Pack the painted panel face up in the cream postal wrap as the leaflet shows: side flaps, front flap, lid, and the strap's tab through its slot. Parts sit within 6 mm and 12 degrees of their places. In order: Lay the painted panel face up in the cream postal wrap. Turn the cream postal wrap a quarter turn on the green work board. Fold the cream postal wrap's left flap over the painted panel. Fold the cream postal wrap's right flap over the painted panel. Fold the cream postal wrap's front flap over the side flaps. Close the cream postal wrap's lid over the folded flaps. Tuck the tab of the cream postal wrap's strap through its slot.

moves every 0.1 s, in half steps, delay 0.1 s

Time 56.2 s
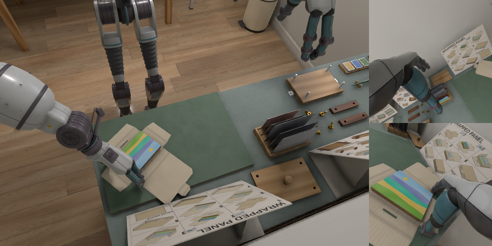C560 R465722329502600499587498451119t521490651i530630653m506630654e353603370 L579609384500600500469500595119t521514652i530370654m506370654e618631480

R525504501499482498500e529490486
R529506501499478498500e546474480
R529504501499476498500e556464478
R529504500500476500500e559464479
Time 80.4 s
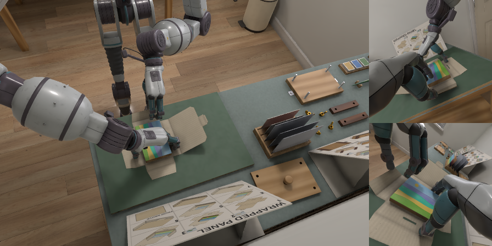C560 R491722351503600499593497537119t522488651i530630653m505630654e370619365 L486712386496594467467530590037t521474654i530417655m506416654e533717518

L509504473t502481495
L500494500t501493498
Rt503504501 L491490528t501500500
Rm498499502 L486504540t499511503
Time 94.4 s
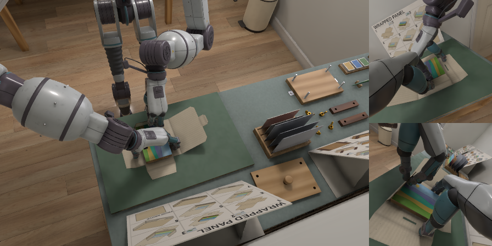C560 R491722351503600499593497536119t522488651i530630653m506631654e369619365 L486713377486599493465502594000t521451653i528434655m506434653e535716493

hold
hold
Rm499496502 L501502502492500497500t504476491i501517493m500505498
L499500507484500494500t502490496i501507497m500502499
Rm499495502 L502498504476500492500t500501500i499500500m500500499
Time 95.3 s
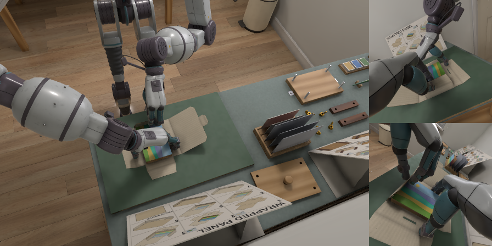C560 R491722351503600500593497536119t522488650i530630653m506631654e370619365 L487712376495595470466527590004t521456654i527432655m506432654e539716505

L505500487476500492500t500502499i500492500m500493500
Rt501504501m499494502 L505506487484500494500t500506499i502489499m500489500
L506508484489500496500t501512499i502488500m500488500
L506508488493500499500t501514499i502491500m500490501
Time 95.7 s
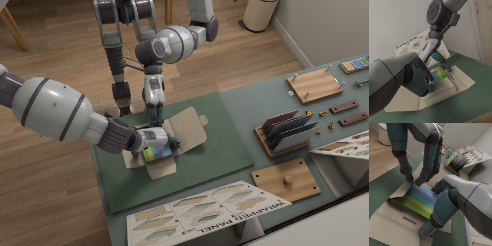C560 R491722351503600500593497536119t522487650i530630653m506631654e370619365 L488711373500590456468542585016t521460653i528423654m506423654e541716509

Lt501513500m500495501
L503504496500500500500t500509500
hold
hold
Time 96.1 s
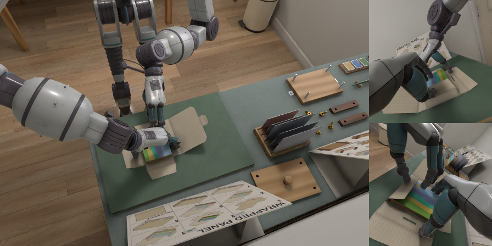C560 R491722351503600500593497536119t522487650i530630653m506631654e370619365 L488711372501589454469544584036t522473652i529416655m506416655e541716509

Lt500501501
Rm500494503 Lt500499501
Lt500498501
Lt500498501
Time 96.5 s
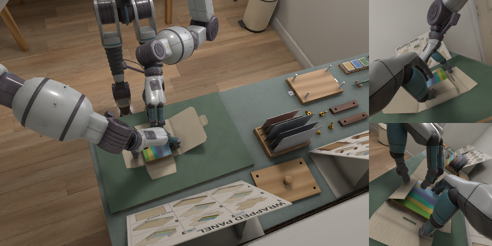C560 R491722351503600500593497536119t522487650i530630653m506631654e369619365 L488711372501589454469544584036t522472653i529416655m506416655e541716509

Lt500497501
hold
Rt501504501 Lt500497500
hold
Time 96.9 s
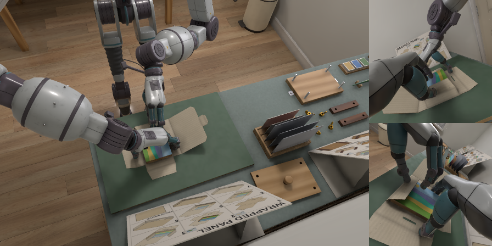C560 R491722351504600500593497536119t522487650i530630653m506631655e369619365 L488711372501589454469544584033t522470654i529416655m506416655e541716509

Rm500494502 Lt499497500
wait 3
Lt500499499
hold
hold
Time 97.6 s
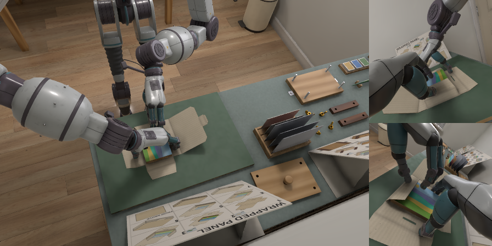C560 R491722351504600500593497536119t522487651i530630653m506630655e369619365 L488711372501589454469544584030t521467653i529416655m506416655e541716509

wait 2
Rm499495501
Lt500501500
hold
Rt501504501
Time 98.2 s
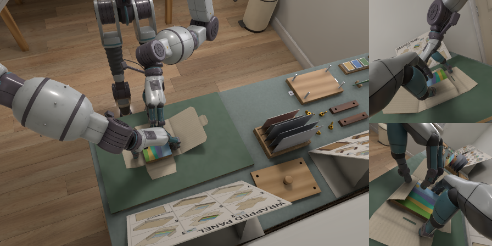C560 R491722351503600500593497536119t522487651i530630653m506630654e370619365 L488711372501589454469544584031t521468653i529416655m506416655e541716509

hold
hold
Rm500494503
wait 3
Lt500501501
hold
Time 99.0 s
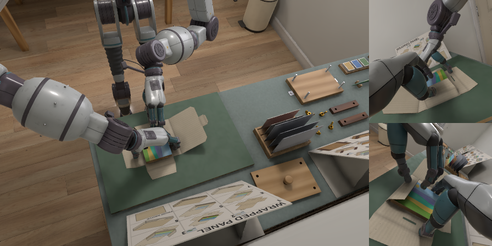C560 R491722351503600500593497536119t522487651i530630653m506630654e370619365 L488711372501589454469544584031t521468653i529416655m506416655e541716509

hold
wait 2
Rt500504501 Lt500502500
hold
L504498498
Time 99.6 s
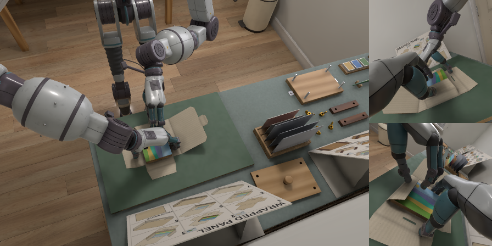C560 R491722351503600500593497536119t522487651i530630653m506630654e370619365 L488711372501589454469544584032t521468654i529416655m506416655e541716509

L506494499
L508492494
L507496486
Rm499495502 L506504484t500499500
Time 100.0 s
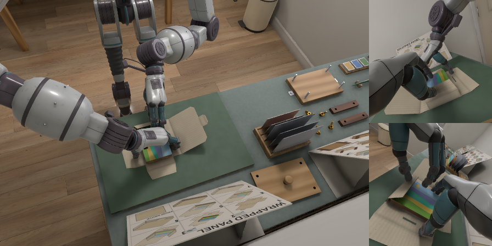C560 R491722351503600500593497536119t522487651i530630653m506630654e369619365 L489709372501589454469544584033t521470654i529416655m506416655e541716509

L505512487t500499499
L503516492
L502516495t500499499
L502516495
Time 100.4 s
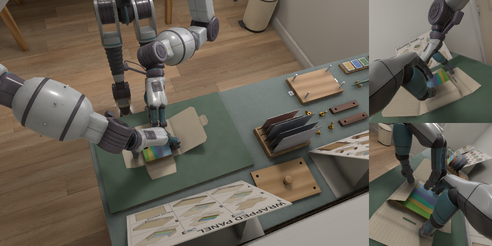C560 R491722351503600500593497536119t522487651i530630653m506630654e369619365 L489712371501589454468544584031t521468653i529416655m506416655e541716509

L502514495
Lt500501501
hold
Rm500495502
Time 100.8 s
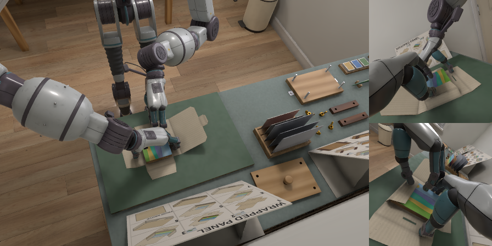C560 R491722351503600500593497536119t522487651i530630653m506630654e370619365 L489713371501589454468544584030t522467653i529416655m506417655e541716509

Lm499499500
hold
Lt500502501
hold
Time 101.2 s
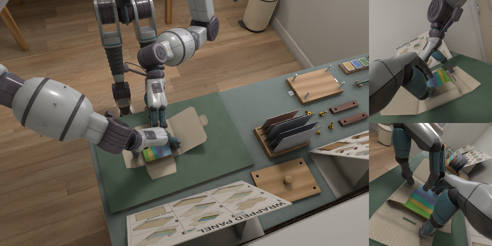C560 R491722351503600500593497536119t522487651i530630653m506630654e370619365 L489713371501589454469544584030t521467653i529416655m505416655e541716509

hold
Lt500503500m500500499
hold
Lm501500500
hold
Ri500499500 Lt499503500
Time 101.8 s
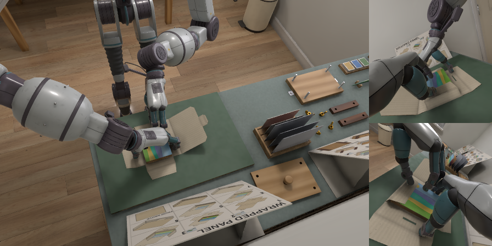C560 R491722351503600500593497536119t522487651i530630653m506630654e370619365 L490713370501589454468544584031t522467653i529416655m506416654e541716509

hold
hold
Ri500499500 Lt499503501m500499500
Ri500497501
Ri500495502
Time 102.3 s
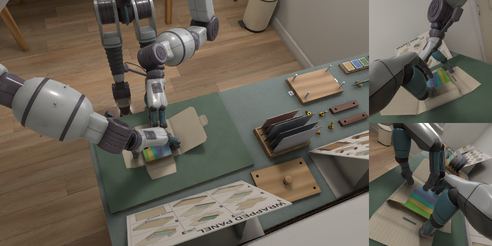C560 R491722351503600500593497536119t522487651i530627654m506630654e370619365 L490713370501589453468544584031t521468653i529416655m506416654e541716509

Ri500496501
Ri500496501 Lt499504500
hold
Ri499497501
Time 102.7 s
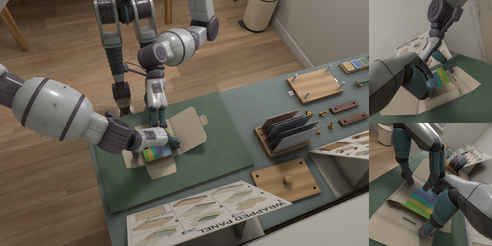C560 R491722351503600500593497536119t522487651i530623655m506630654e370619365 L489713370501589454468544584031t521468653i529416655m506416654e541716509

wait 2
Ri500499500 Lt500503501m499500501
hold
Ri501500500
Ri501499500
Lm501500499
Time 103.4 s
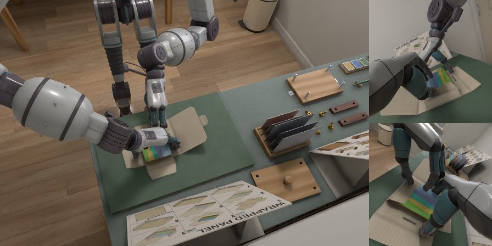C560 R491722351503600500593497536118t522487651i530621655m506630654e370619365 L490713371501589454468544584031t521468653i529416655m506417654e541716509

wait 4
Rt501504500i500499500
Ri500498500
hold
Rt501504501i499498501m499495503
Ri499498501 Lm499499501
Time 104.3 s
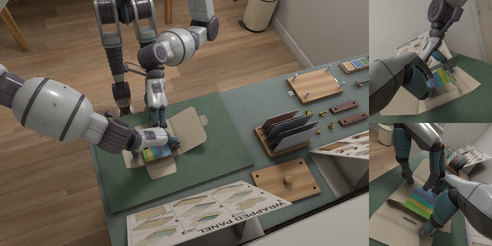C560 R491722351503600500593497536118t522487650i530620655m506631654e370619365 L490713370501589454468544584031t521468653i529416655m506416654e541716509

Ri499497501
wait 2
Rm500495502
Ri501499500 Lm501501499
Rm500495501
Lt499503500
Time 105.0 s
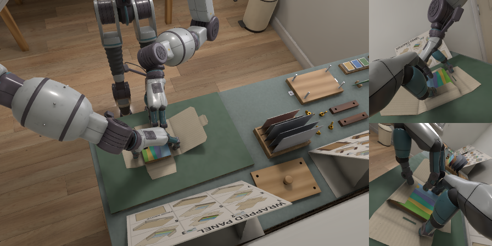C560 R491722351504600500593497536117t522488651i529619656m506631655e369619365 L490713370501589454469544584031t521468653i529416655m506416654e541716509

Rm499495501
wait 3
Rt501504501 Lm499499501
Rm499494502
hold
Ri501498501
Lm501500500
Rt502504500 Lt500503501
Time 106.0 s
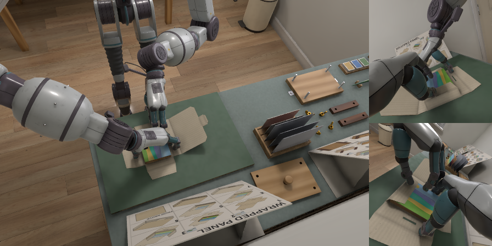C560 R491722351503600500593497536117t522488651i529619656m506631654e370619365 L489713370501589454468544584032t521468653i529416655m505416655e541716509

hold
Ri501499500
Ri501500500
hold
Rt502503501
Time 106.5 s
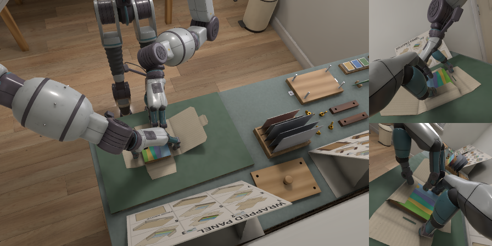C560 R491722351503600500593497536117t523487651i530619656m506630654e370619365 L490713370501589454468544584031t521468653i529416655m506417654e541716509

Ri500501500 Lm500501499
hold
Ri500503499
Lm499500500
Ri501504499
Rm500494502
Lt500503500m500499500
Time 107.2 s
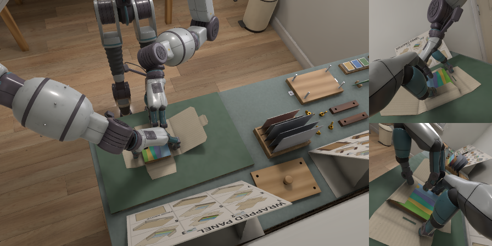C560 R491722351503600500593497536119t523488651i530623655m506630654e370619365 L490713370501589454468544584031t521468653i529416655m505416654e541716509

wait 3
Rt502503501i499500500
hold
Ri499499500 Lm501499501
hold
Rt503504501
Ri500499500
hold
Lt499502501
Lm500501500
Ri500499500
Lm500501499
Ri500498501m499494503
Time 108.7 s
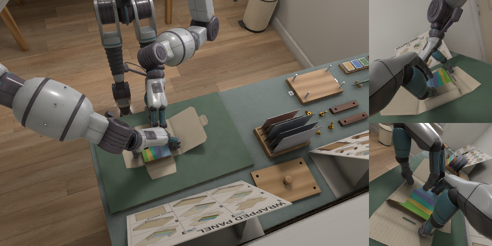C560 R491722351503600500593497536118t523488651i529621655m506630654e370619365 L489713371501589454468544584031t521468654i529416655m506417655e541716509

Ri500498501
R495532503t501509504i500495502m499495502
R495516503t499513503i500498500m500494500 Lt500503500m499499501
R496494500t499511502i501501499m500495500e508474494
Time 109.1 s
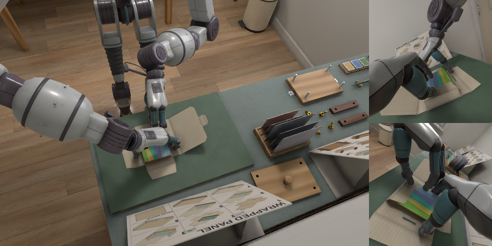C560 R491722351503600500593497536114t522490653i529620656m505630655e369619365 L489713371501589454468544584031t521468654i529416655m506417654e541716509

R498464501t499504500i501508498e504458494
R503432501500502504500t500497500m500496500e496446497 Lm500499500
R504418500500508504500t500494500m500496500e495438498
R504418498499514507500m500496500e496428497 Lt499502500
